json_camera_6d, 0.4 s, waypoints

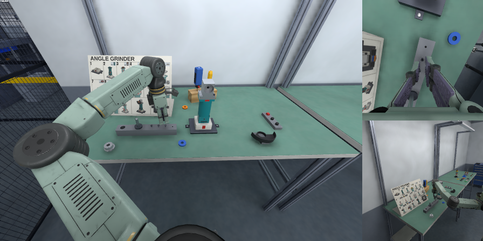R -85 -5 634, 7 77 64, 29 60 -75, 12. Base. Head 9 39. Camera 482, 0 -78 -63
{"arm": {"position": [-0.085, -0.005, 0.634], "rotation": [0.956, -0.236, 0.176, 0.285, 0.597, -0.750], "gripper": 0.012}, "base": [0.000, 0.000, 0.000], "head": [0.149, 0.679]}

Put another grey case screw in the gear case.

{"arm": {"position": [-0.085, -0.005, 0.634], "rotation": [0.956, -0.236, 0.176, 0.285, 0.597, -0.750], "gripper": 0.020}, "base": [0.000, 0.000, 0.000], "head": [0.148, 0.679]}
